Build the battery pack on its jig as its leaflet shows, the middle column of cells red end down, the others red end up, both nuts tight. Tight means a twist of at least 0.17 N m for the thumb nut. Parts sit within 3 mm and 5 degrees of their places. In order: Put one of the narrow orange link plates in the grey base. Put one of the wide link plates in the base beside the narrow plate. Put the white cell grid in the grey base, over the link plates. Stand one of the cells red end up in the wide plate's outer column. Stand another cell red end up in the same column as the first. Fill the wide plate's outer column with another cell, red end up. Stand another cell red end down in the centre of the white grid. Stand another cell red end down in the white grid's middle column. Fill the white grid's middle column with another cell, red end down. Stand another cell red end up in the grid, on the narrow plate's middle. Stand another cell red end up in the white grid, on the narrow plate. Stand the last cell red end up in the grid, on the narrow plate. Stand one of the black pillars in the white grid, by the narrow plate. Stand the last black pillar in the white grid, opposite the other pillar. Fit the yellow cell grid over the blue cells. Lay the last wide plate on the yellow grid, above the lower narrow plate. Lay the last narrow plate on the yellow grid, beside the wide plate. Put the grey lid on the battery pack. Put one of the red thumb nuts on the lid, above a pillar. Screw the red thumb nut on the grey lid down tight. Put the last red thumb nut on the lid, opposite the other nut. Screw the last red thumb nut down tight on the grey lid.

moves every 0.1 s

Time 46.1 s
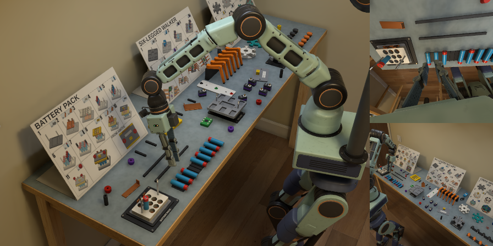C537 R489768544527594477539511592021e545654570

R510512519498507482500
R510513518498507482500
R508515517498506483500
R507515515498505486500
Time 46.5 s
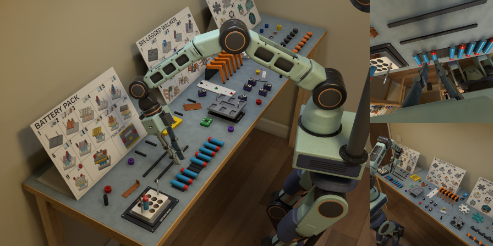C537 R492774551547583471549503587021e535668575

R505513510498504490500
R503510506499502494500
R501506502
R501502500500500500500
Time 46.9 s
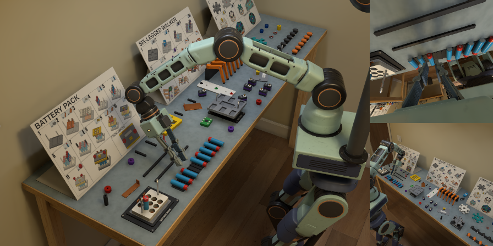C537 R494778554553579468552500586021e532677577

hold
hold
hold
hold
R499506500
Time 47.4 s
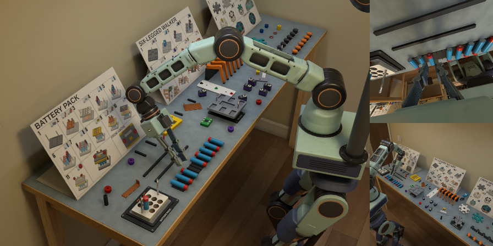C537 R494778554552579468552500586021e532676577

R499512500
R500519500
R500521500
R500517500
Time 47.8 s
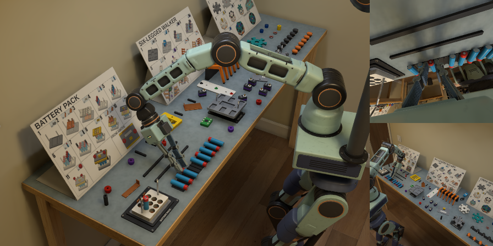C537 R494786554553579468552500586021e530681577

R499511500
hold
R500501500
R500500500500500500479
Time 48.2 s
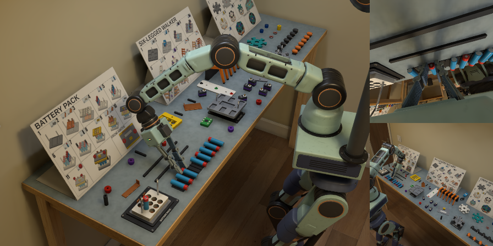C537 R494788554553579468552500586021e529683577

R500500500
hold
hold
hold
hold
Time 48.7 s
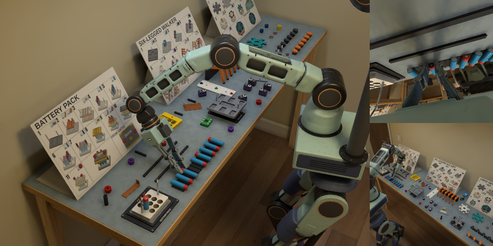C537 R493788554553579468552500586017e529683577

R500492500
R500482500
R500470498500499501500
R499463496500499503500
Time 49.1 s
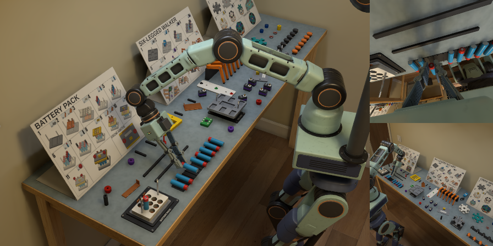C537 R493778553552580468551501586017e531678577

R497466492501497507500
R496473487502495511500
R494481483503494514500
R493486481503494516500
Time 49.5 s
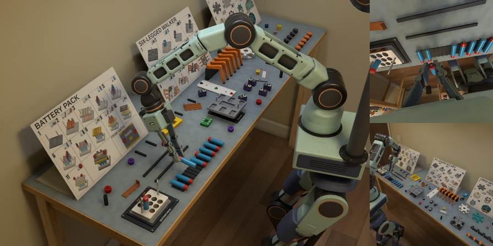C537 R491768547538589474544507589017e539662573

R493488480502493517500
R493488481502493518500
R492487480503493518500
R492487480503493518500
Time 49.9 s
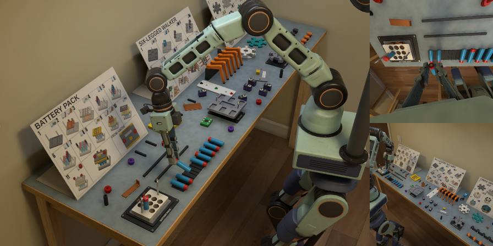C537 R488763538515597481531513594017e549649568

R492488480503493517500
R493488480502493517500
R493487480502493518500
R493487480503493518500
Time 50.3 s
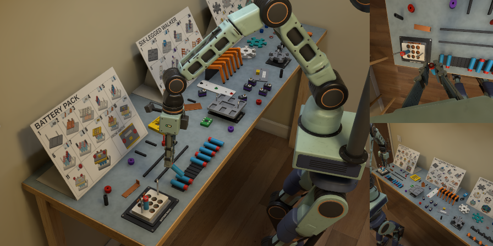C537 R485757530490598485517516597017e560640563

R493487480503494518500
R492488480502494517500
R492487480503493518500
R492487480503493518500
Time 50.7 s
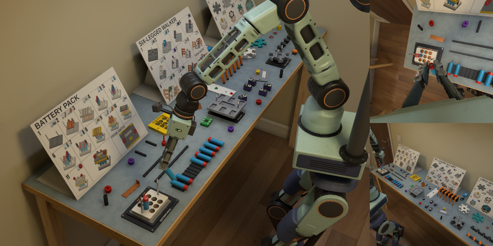C537 R481752521466593487503515599017e569634557

R493488480503493518500
R493489481503493517500
R494491482502494516500
R494493483502495514500
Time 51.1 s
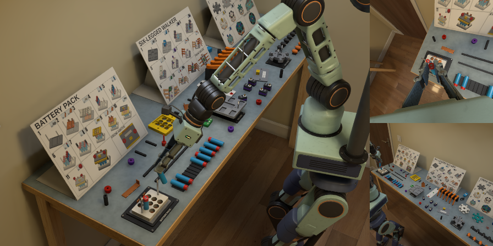C537 R479748513445582485490511599017e577631548

R495494485502495513500
R496495485502495512500
R496495486502496512500
R494497486502496513500
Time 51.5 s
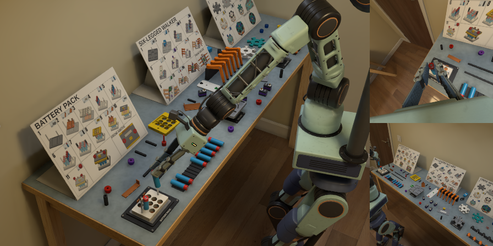C537 R477746506432571483481505598017e584633533

R494503485502496513500
R495512488502496511500
R497525493502498507500
R498535497501499504500
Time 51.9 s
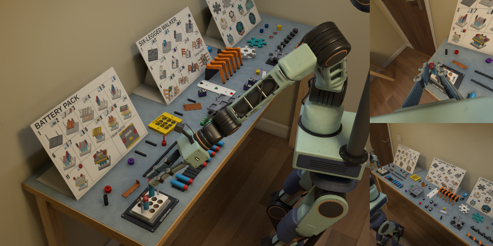C537 R475753502424562481476500597017e588643514

R499540499
R501536500
R501526501
R500515501
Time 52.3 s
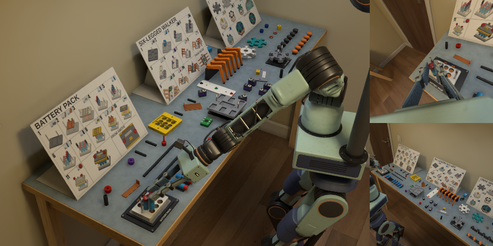C537 R475767502423561481476500597017e582654504

R500506500
hold
hold
R500501500
R500502500
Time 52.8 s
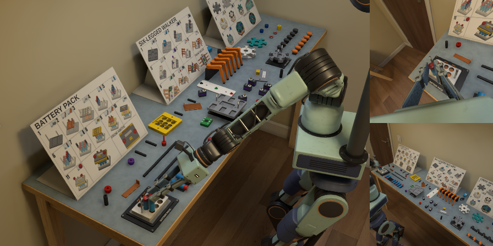C537 R475768502424562481476500597017e582656503

R500505500499500500500
R500507500
R500509500
R500509500
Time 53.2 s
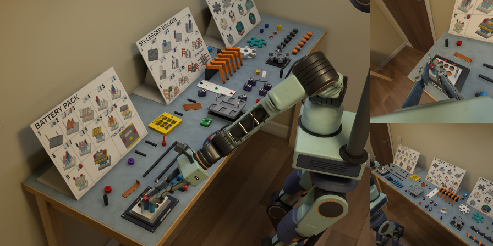C537 R475771502424561480476501597017e580658502

R500508500
R500505500
hold
hold
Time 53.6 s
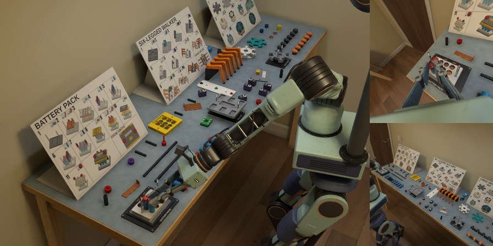C537 R475773502423561480476501597017e579660501

R500502500500500499510
R500502500500500499504
hold
hold
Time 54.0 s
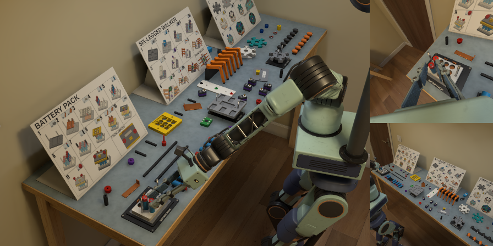C537 R475773502424562480476501597027e579660501

hold
hold
hold
hold
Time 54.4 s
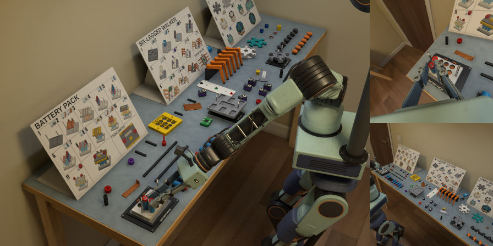C537 R475773502424562480476501597021e579660501

R500495500
R500488500
R501477501
R502466502500501500500
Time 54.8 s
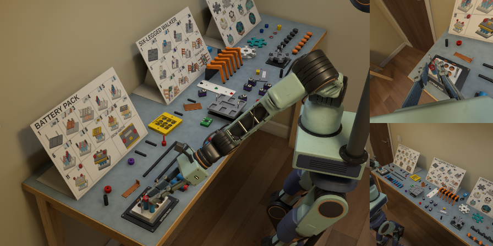C537 R475768502424562480476501597021e581655504

R504466505500504499500
R509475510500508497500
R514490514500512496500
R519502518499516495500
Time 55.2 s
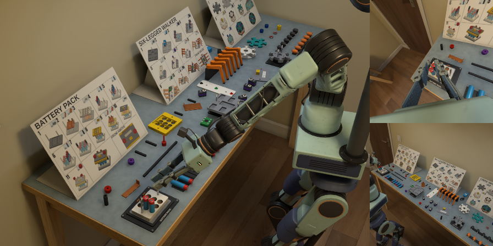C537 R479757506425565489487502599021e589646509

R521510521499518495500
R521514522500518495500
R522517522500518494500
R522518522499518494500
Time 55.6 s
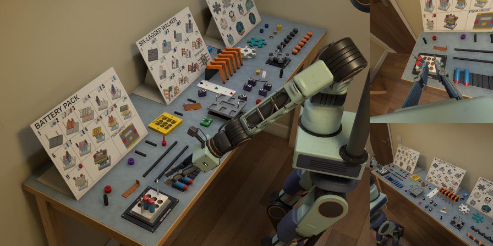C537 R488763515430571508514503599021e597649503

R522519522499519494500
R522520522500519494500
R520520520500517495500
R519522518500515495500
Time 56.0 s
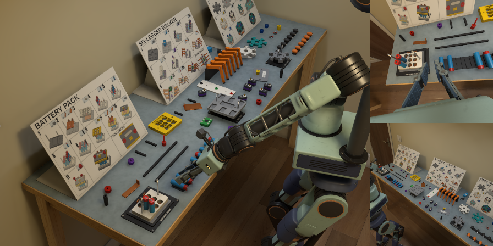C537 R498771525440576525540502592021e600656496

R514519514500512496500
R509514509500507497500
R504508504500503498500
R501504502
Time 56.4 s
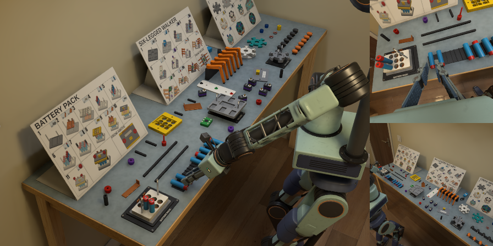C537 R502778530447579532551500586021e599660493

hold
hold
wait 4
R499499499
hold
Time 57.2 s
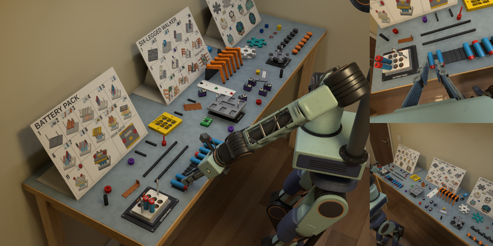C537 R502778529447579532551500586021e599660493

R500500500
hold
R500501500
R500506500
R500512500
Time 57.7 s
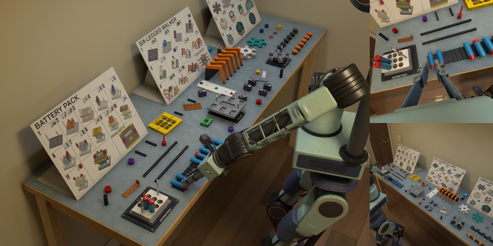C537 R502779529447579532551500586021e598661493

R500518500
R500522501
R500518500
R500510500
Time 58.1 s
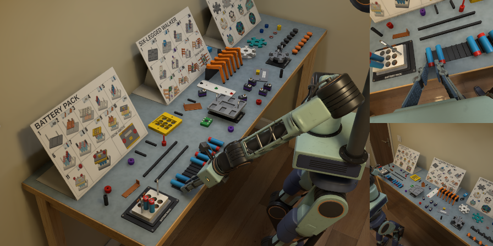C537 R502787529447579532551500586021e595666490

R500504500
hold
hold
R500500500500500500479
